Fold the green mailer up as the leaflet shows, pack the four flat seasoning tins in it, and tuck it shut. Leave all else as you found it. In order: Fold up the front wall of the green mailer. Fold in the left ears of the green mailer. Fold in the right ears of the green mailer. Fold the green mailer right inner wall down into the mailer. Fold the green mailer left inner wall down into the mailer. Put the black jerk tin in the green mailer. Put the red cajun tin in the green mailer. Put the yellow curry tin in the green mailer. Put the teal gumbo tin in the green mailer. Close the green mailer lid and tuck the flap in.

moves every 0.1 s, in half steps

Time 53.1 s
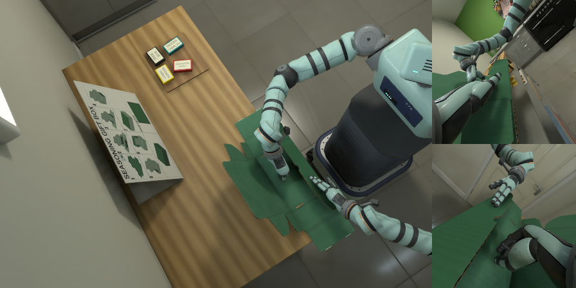C571 R532823331499600500543500410004t512531604i518548605m503548605e539802417 L571827310480596519568528432024t547413562i523382585m514371585e662799264

Lm486499498
Lm486501499
Ri500502501 Lm485502500
Li500501500m485503501
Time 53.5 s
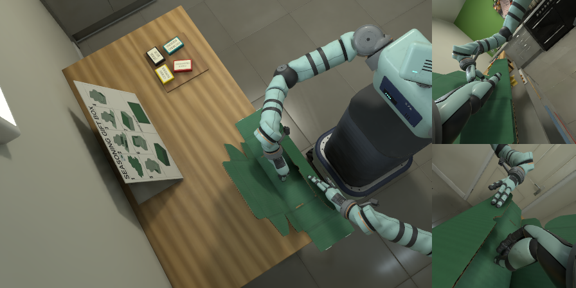C571 R532823331499600499543500410004t512531604i518548605m503548605e539802417 L571827310480596518568527432026t547413562i522382585m510368578e662799264

L505496504i500498497m484504503
L523484516506494502500m485505505
L540480527509494507500i501496495m485505506
L551490535511490509500m491505506
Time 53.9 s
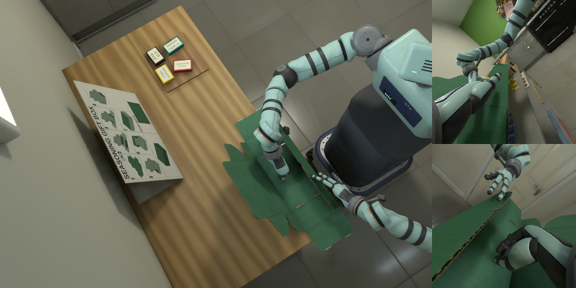C571 R532823331500600499543500410004t512531604i518548605m503548605e539802417 L577824315475594522569533435024t547413562i522382585m495371581e667798263

Rt503494501 L545502533511490509500m494504505
L527504521506494505500m497504505
L511504511504496501500i500501500m499503504
L505504509503496500500i500498497m501501503
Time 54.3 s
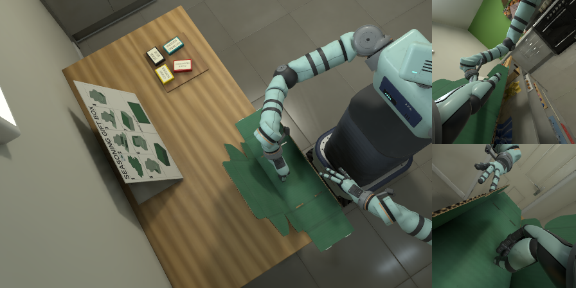C571 R532823331500600499543499410005t512530604i518547605m503548605e539802417 L582825319471592525570538440022t547413562i522383586m492374586e676798263

L505502509502496501500m503500502
L507502508m504501503
Rt504496502 L505504507503498500500m504501502
L505504507502496501500m504500500
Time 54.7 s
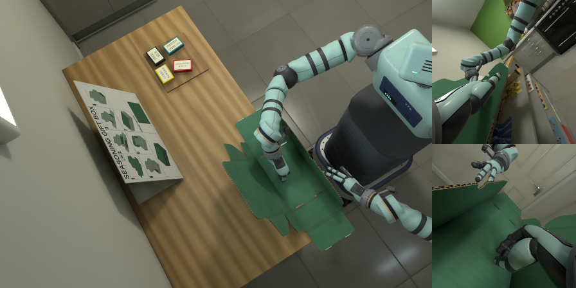C571 R532823331500600499543499410005t512530604i518547605m503548605e539802417 L584826320469592525571540442022t547413562i522382585m497374589e678798263

L513496493502502501500m503499500
Rt504496502 L531480464502512501500m506497498
L541466441502520501500m505498498
Ri499503501 L535458433503522502500m504498498
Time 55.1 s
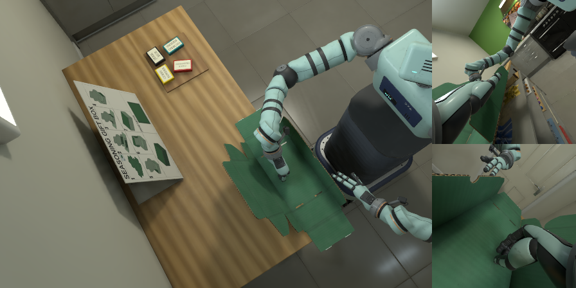C571 R532823331500600499543500410004t512531605i518548606m503548605e539802417 L590822313470591528566541437023t547413562i522382585m502372587e686793264

Rt504495501 L523452432506524502500i500501500m502500499
L512446433508524503500i500498497m501500500
L505454445506520505500m500499499e486514499
L501476473e490514500
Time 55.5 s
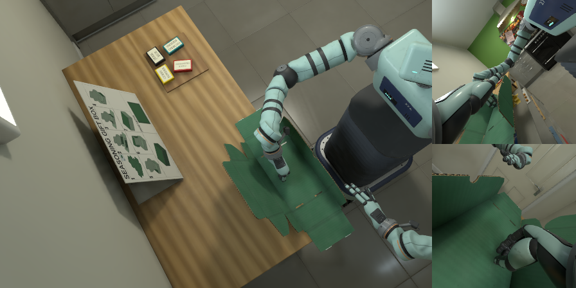C571 R532823331500600499543500410004t512531604i517547605m503548605e539802417 L594811299472588538553547429023t547413562i522383585m504371586e688794264

hold
Lm500499498
hold
L497498500t502501501i500498498m500501500
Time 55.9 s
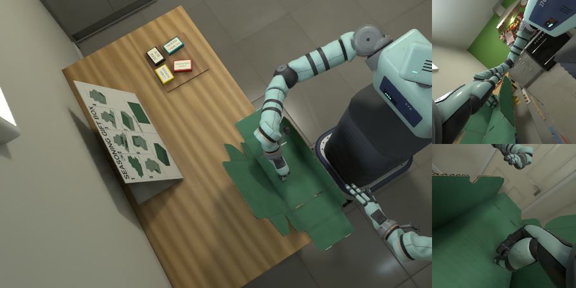C571 R532823331500600499543499410004t512531604i517547605m503548605e539802417 L595811299472588538553547429023t547413562i522382585m504372587e688794264

Ri500504500 Lt515514508i499504504m500502501
Lt518538524i497516513m500513510
Lt503562536i497522516m500526514
Lt468577536i497521514m500530514
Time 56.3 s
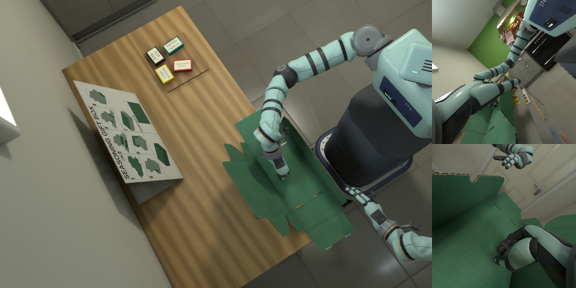C571 R532823331500600500543500410004t512531604i517549605m503548605e539801417 L594811299472588538553547429048t562455591i519399598m504392601e688794264

Ri501502501 Lt454562522i498516509m500525507
Ri501501501 Lt459540507
Lt477521498
Lt490511497
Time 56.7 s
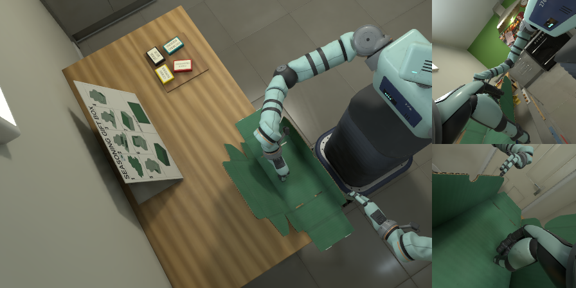C571 R532823331500600500543500410005t513531604i518549605m503548605e539801417 L594811298472588538553547429081t516507604i518412605m504410605e688794264

Ri500501501 Lt495505498e498490499
Le502472497
Le501456496
Le502452497
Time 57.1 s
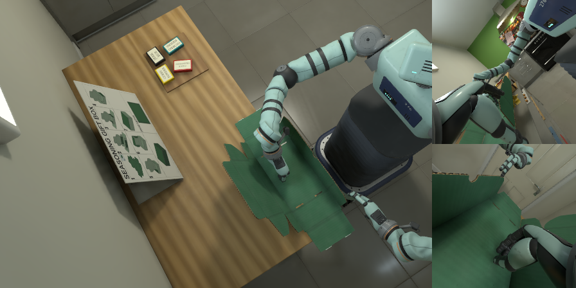C571 R532823331500600499543500410005t513530604i518548605m503548605e539802417 L594811299472588538553547429081t513510603i518413605m504410605e688788264

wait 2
Rt503497502
Ri500502501
Rt503497501
Rt503496501
Ri500501500
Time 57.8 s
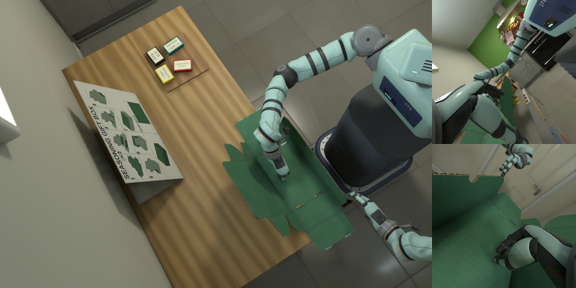C571 R532823331500600499543500410004t513531605i518548606m503548605e539801417 L594811298472588538553547429081t513510603i518413605m504410605e689785263

hold
hold
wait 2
L503516500491494511500t500491502i500503501m500503500e523510506
L508532496484486523500t500486501i500509500m500509500e547530514
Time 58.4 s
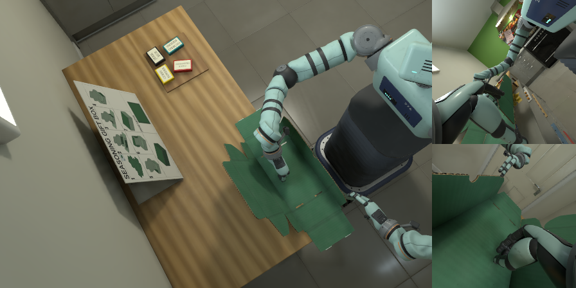C571 R532823331500600499543500410004t513531605i518548606m503548605e539801417 L595813298466588533552547429081t513507604i518414605m504412605e690786264

Rt502496501 L511538496483484528500t500484501i500511500m500512500e551552520
L506538499483484528500t500488500i500510499m500512500e545564523
L490534515486486524500t500488500i500510500m500512500
Ri500501500 L474528536490488520500t500486500i500512500m500512500
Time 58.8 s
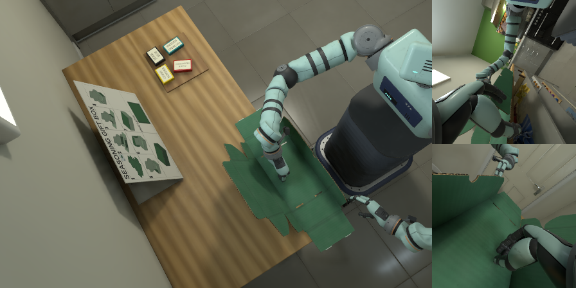C571 R532823331500600500543500410004t513531605i518548605m503548605e539801417 L595820298447583519551549429054t513492604i517427605m504425605e700797268

L459520549494494511500t500485500i500512500m500512500
L446510546t500488500i500512500m500512500
L438502514505502497500t500490500i500512500m500512500
Rt502495501 L435496482512506494500t500491500i500512500m500512500
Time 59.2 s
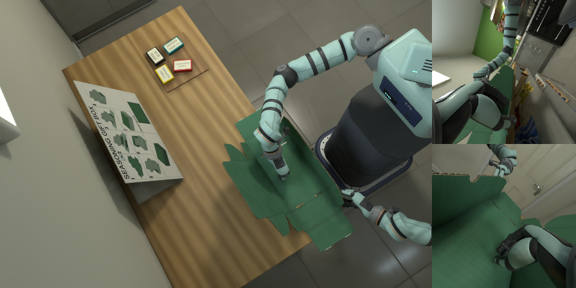C571 R532823331500600499543500410004t512531604i518549605m503548605e539801417 L582823305444581519550551430020t513475605i517443606m504442605e689801266

L436492480519512489500t500497500i500509500m500512500
Ri500500501 L435488495524518483500t499496500i500506500m499505500
L435484508525520481500m499501500
Rt506497502 L440482519524520483500t497482494i500511496m500502499
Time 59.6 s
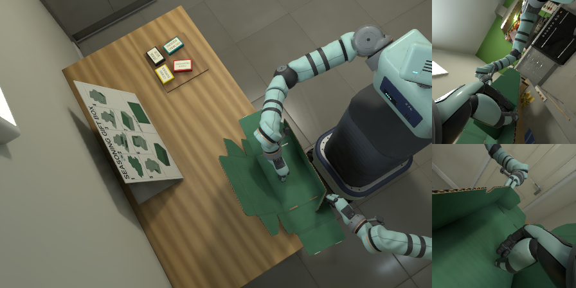C571 R531823331499600500543500410006t508528604i517545605m503548605e539801417 L570821305458581540547557433008t518474605i517451606m504455603e671808266

Rt508499501i501503501 L444488535522518485500t498467485i499520491m500506497
Rt510502501 L448498556518516486500t502469483i499520490m500504498
Rt514510500i501504501 L461506571511512486500t499506502i500496501m499488505
R495500503498500499500t517519499i501506501 L506500489496496502500i500496501m499483507
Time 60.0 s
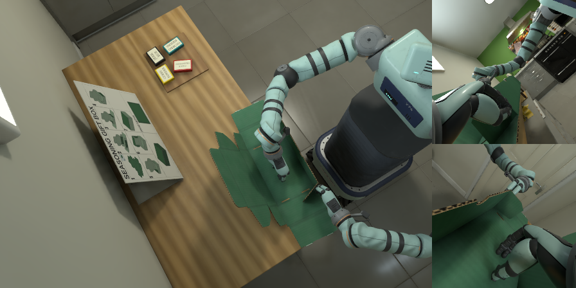C571 R531823332498600501543502410021t505512606i518545605m503548605e539801418 L564820314467578554545563436000t514463602i517454604m504462601e656811269

Rt517525498i501507502 Lt499508503m499481508
Rt513524495 Lm499487505
Rt507518495i499499500 Lm499492503
Rt502511496
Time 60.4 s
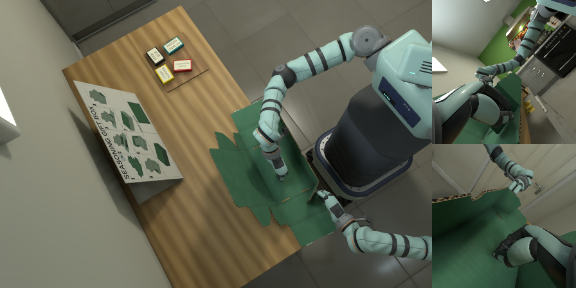C571 R531823331498600500543501410000t521538603i518547605m503548605e539801418 L565820309464579550546562436008t513469604i517452605m503446608e661811267

Rt495497501 L503496502498500499500m500498500
R502502504t493493502 L500498510500502497500m500500499
R506514502500500497500t493493502 L490502548505508491500m500502499
R509524502499500494500 L484502582508512486500m500503499
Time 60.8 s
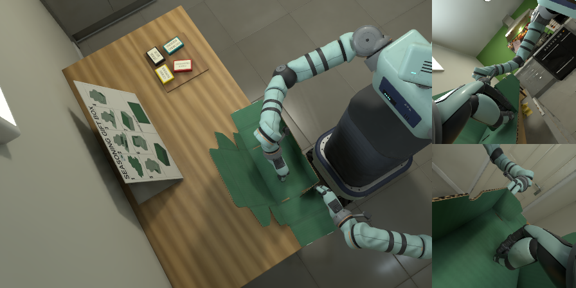C571 R532823331499600499543500410002t514532604i517546605m503548605e539801418 L564820315469579553546561435006t513469604i517452605m503450606e659811268

R505524504 L489502563507508491500
R500526503i501502500 L493504525502504497500m501500500
Li501493503
Rt502504499i501500500 L493504499498500499500i501491504
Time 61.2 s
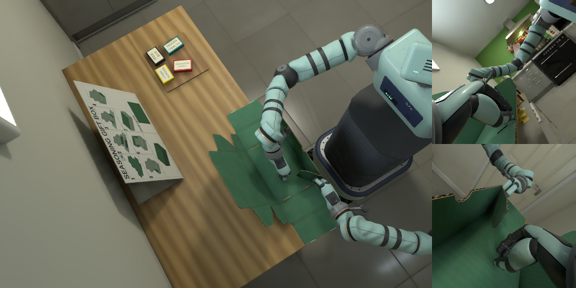C571 R533823331500600500543500410008t511527605i518548605m503548605e539801417 L564820320472578556545562436002t512469604i517458603m503451605e655812269

Rt503505499i500499500 L496504469495494503500i501490504e513490493
L504500434491490508500i501490503m500500501
Rt503505499i499499500 L521496422487486510500i500497500m500501500
L531498422484484508500i500502499
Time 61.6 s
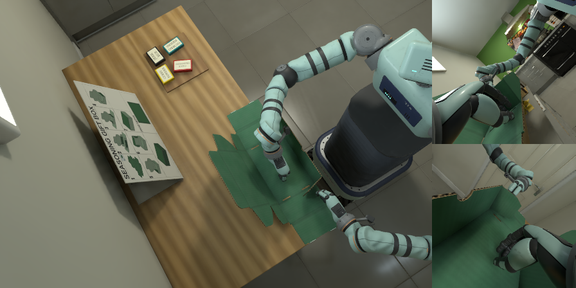C571 R532823332500600500543500410007t511529604i518548605m503548605e539801417 L567820306463580547547559435007t513469604i518449606m504451606e661809267

L517496414492488497500
Rt504506499 L496492402504494485500e484490498
L478492396508496481500e452504506
Rt505507499 L468494398509494479500e430506511
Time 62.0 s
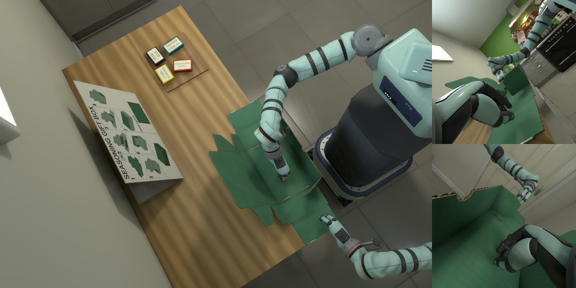C571 R532823332500600500543500410006t511529604i518548605m503548605e539801417 L567819287468583546555556438005t513469604i518451606m504452605e660808266

L451498413509490479500e411502519
Rt505507499 L435504428506486479500e395490527
Rt504507499 L425510443505484481500e392472530
Rt504508499 L424510461506484482500e397460534
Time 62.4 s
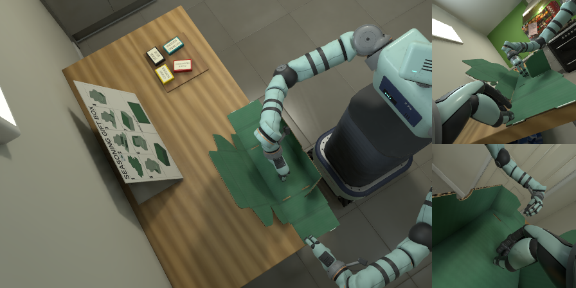C571 R532823332500600500543500410005t512530605i518548605m503548605e539801417 L552820270476584550569550448005t513469604i518452606m504452605e639805272

L434508496504486485500e424474532
L441506530500490490500e455494525
Rt504507498 L448506543499494494500e467504522
L463508544e481510518
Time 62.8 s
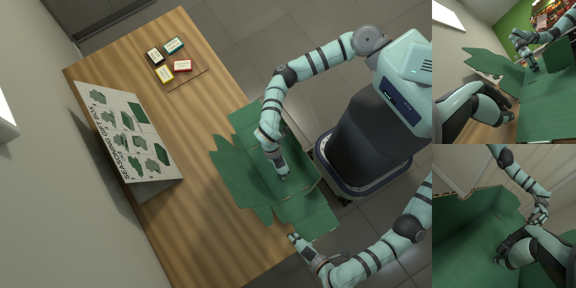C571 R532823332500600500543500410004t512531605i517548605m503548605e539801417 L540822276479584550575546453005t513469604i518452606m504452605e627802278

L504504537
Ri500499499 L546500532499500504500
L556496539496504515500
L545490553493508522500
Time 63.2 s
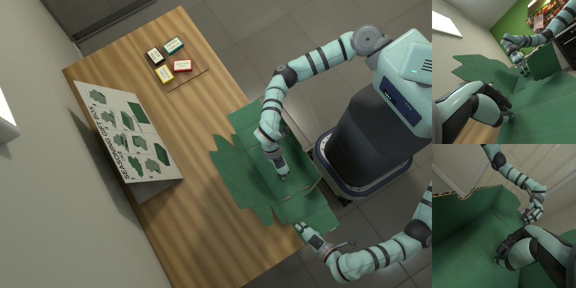C571 R532823332500600500543500410004t512531605i517547605m503548605e539801418 L548821285474584547571550451005t513469604i518452606m504452605e639811275

Ri500501500 L527478562489508527500
Ri500501501 L510470564489506530500
L491480567492504529500
L475492564494502523500
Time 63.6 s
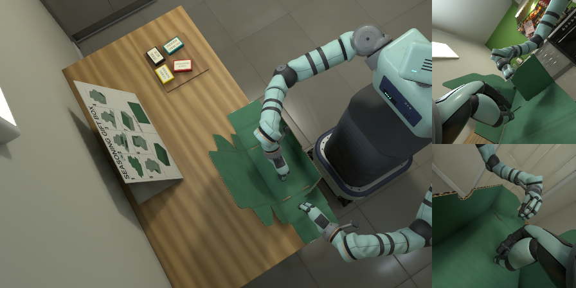C571 R532823332500600500543500410004t512531604i517547605m503548605e539801418 L548817299457581541558559444005t513469604i518452606m504452605e646820276

L459506555496498515500
L453516544495496509500
Rt505506498 L469512524
Ri501501500 L489502507499498502500
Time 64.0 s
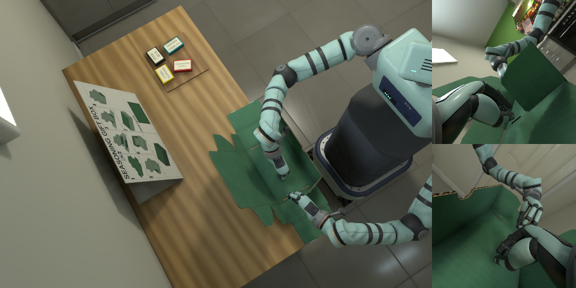C571 R532823332500600500543500410004t513531604i517547605m503548605e539801417 L541819307452579538556561443005t513469604i518452606m504452605e640824281

hold
L506500492
Rt504507499i500502501 L531494474504504495500
L554490454507508491500
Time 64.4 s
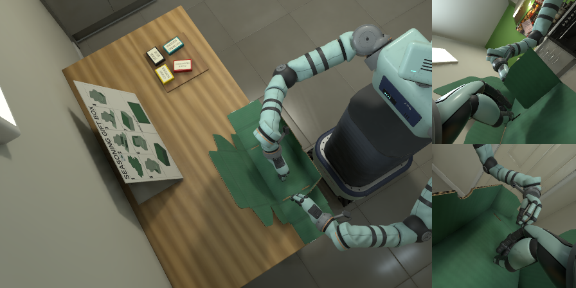C571 R532823332500600500543500410004t513531604i518547605m503548605e539801417 L545818304454580540556560443005t513469604i518452606m504452605e642823280

L561488439507506488500
L559486435504506485500
L566472448499512492500
L569460468494516501500
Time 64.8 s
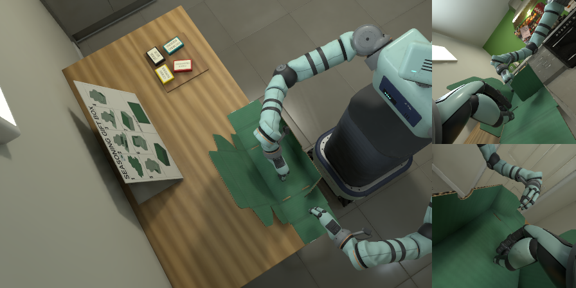C571 R532823332500600500543500410004t513531605i518547605m503548605e539801418 L558814293462582543557557441005t512469604i518452606m504452605e652818273

Ri500503500 L545474485
L515492494
hold
hold
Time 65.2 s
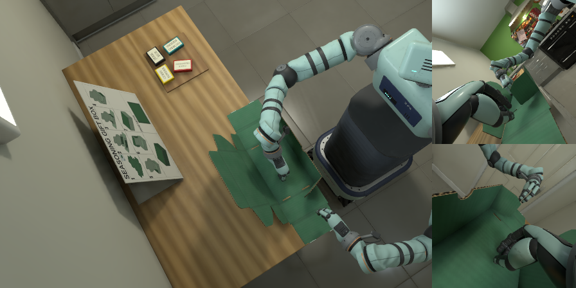C571 R532823332500600500543500410005t513531605i518549605m503548605e539801418 L564811291463582543554557438005t513469604i518452606m504452605e655816271

Ri500501501
Ri500500501
L501498496
L502498494
L502500497
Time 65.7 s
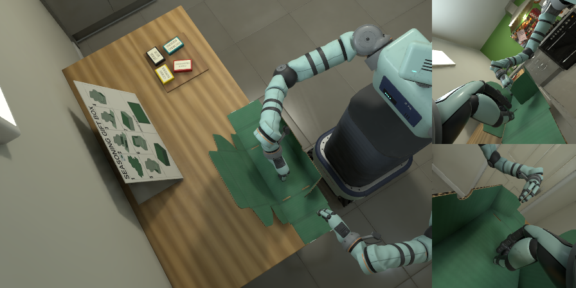C571 R532823332500600500543500410005t513530605i518548606m503548605e539801417 L564811291463582543554557438005t513469604i518452606m504452605e655815271

Ri500501500
L500500497
hold
R501520498 L495500496498496499500
R501500498t504507498 L485502490498482496500
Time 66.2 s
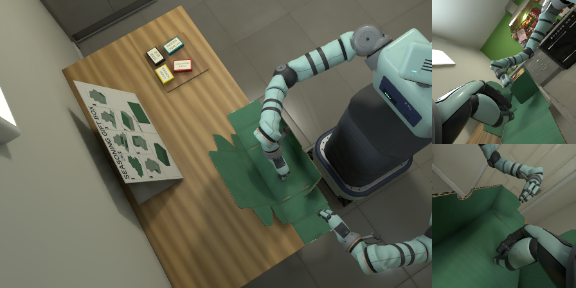C571 R532823332500600500543500410005t513531605i518548605m503548605e539801417 L564811290463583542555556438005t513469604i518452606m504452605e656815271

R497480508497504498500 L474502485499470492500
R484464533490510497500t502503499 L472500481497464490500
R470462563484516495500t498496501i500499500 L474496485496462492500
R460470586481522492500t497495501 L475496490496462492500
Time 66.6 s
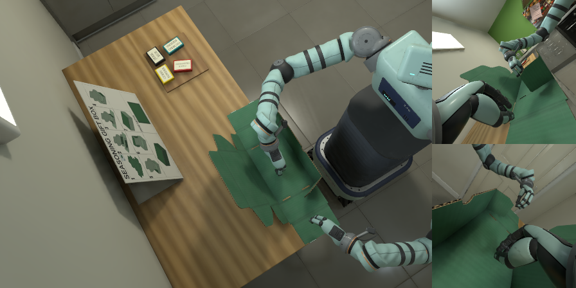C571 R528818338502600494536493407000t516536603i518549606m503548605e537801427 L557812285459586531572551454005t513469604i518452606m504452605e657814269

R451482594479526494500t497495501 L473500489496462492500
R449490590479528494500 L470502486496462492500
R451492581482530494500 L468504485496464492500
R452492564485532496500 L470504484496464492500
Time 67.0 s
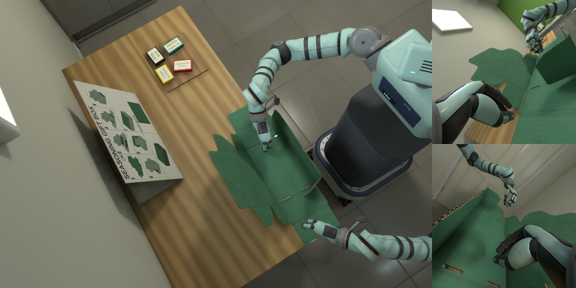C571 R517815357503597477515477404004t513531604i518548605m503548605e539806449 L550812282458589517586545475005t513469604i518452606m504452605e656810268

R453492547490534497500e512516543 L471502482496462492500
R454496535493534499500 L472502483496462492500
R456500529496534502500 L472504483496462492500
R455502528497536500500 L470504484496462492500
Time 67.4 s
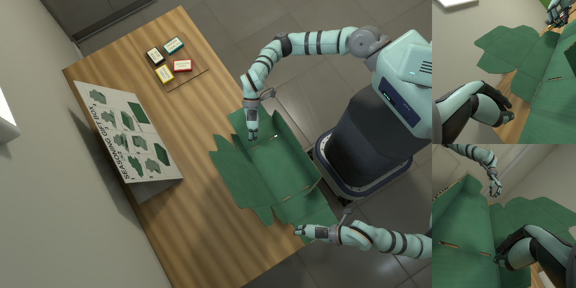C571 R508814364498596471493471405004t513531604i518548605m503548605e541808458 L545813278461592505592539496005t513469604i518452606m504452605e651807268

R455504525497536500500 L471510485496464492500
R456502524496536502500 L476524489496470492500
R457500522496536502500 L483534492497478495500
R457500522498536503500 L494538495497488498500
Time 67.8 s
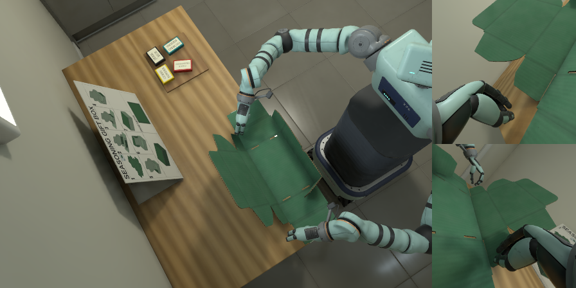C571 R496814371488595471464468412004t513531604i518548605m503548605e543808462 L538818274467594494592534519005t513469604i518452606m504452605e644808271

R456500524498536503500 L502536497
R456502524496536502500 L504520498
R460510522496532502500
R472524516499524502500
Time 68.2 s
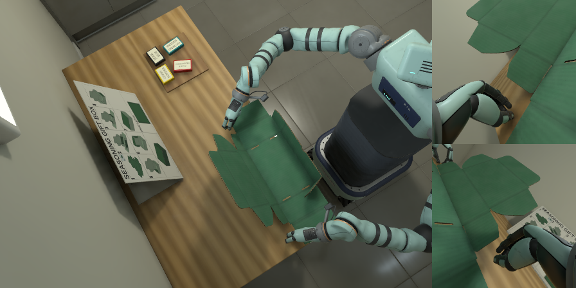C571 R486816376480594472443466426004t513531604i518548605m503548605e544809464 L538823274467594492592534520004t513468604i518452606m504452605e645811272

R483536509500516500500
R492538504
R503532502 L505500504t500502501
R512516504 L514500508
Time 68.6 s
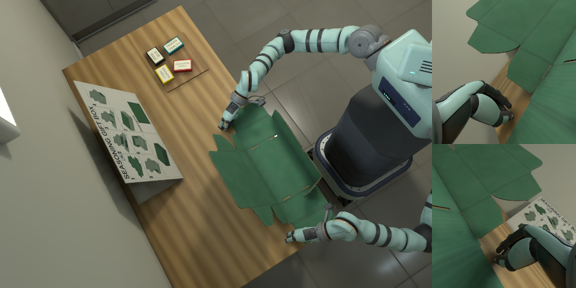C571 R483823377478594473438465430003t513532604i518548605m503548605e545813464 L538823274467594492592534520003t512467604i518452606m504452605e645811272

R519506508 L527498514t501503501
R527502511t500495502 L539498518
R529502512t500493503 L541500519t501504501
R522500507t500491503 L535500517
